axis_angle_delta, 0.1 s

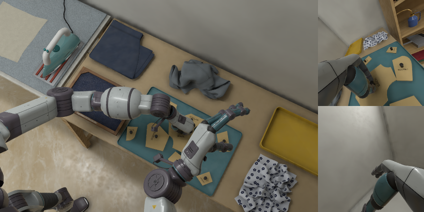R 724 -220 1570, 94 -15 -31, 34 39 85, 119, tips 21 -14 152, 30 130 154, 6 130 154. L 748 -6 888, 1 0 -100, -69 72 -1, 2, tips 21 -41 153, 24 -72 155, 9 -55 78. Camera 395 -351 2489, 19 30 -93, 86 -52 1

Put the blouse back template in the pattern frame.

right position: 0.0 -0.1 0.0; rotation: 0.08 0.34 -0.94 0.1; thumb: 0.0 0.0 0.0; index: 0.0 0.0 0.0; middle: 0.0 0.0 0.0
left position: -3.3 5.9 0.1; rotation: -0.05 0.24 -0.97 4.6; gripper: 0.0; thumb: 0.1 -1.0 -0.3; index: 0.2 1.0 -0.3; middle: 0.0 0.0 0.0
